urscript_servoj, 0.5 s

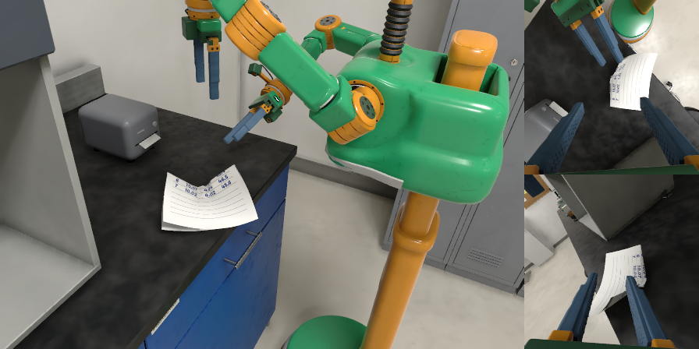R joints 94 35 -113 123 6 -14 -62, 343 103 137, 24 89 -38, 71 -43 -56, 40. L joints 137 25 -113 68 129 -105 89, 381 149 272, 0 -1 -100, -77 64 -1, 80. Torso joints 783. Camera -62 835 610, 34 -75 -57, -90 -44 4
servoj([1.6415, 0.6064, -1.9801, 2.1543, 0.0975, -0.2488, -1.0904]) # right
rq_move(127) # right
servoj([2.3866, 0.4417, -1.9741, 1.1828, 2.2478, -1.8311, 1.5575]) # left
rq_move(0) # left
set_torso([0.783])

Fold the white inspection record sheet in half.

servoj([1.5712, 0.5559, -1.8945, 2.3049, 0.3308, -0.6115, -0.9537]) # right
servoj([2.4262, 0.4207, -2.0300, 1.1682, 2.2907, -1.8168, 1.9110]) # left
set_torso([0.782])
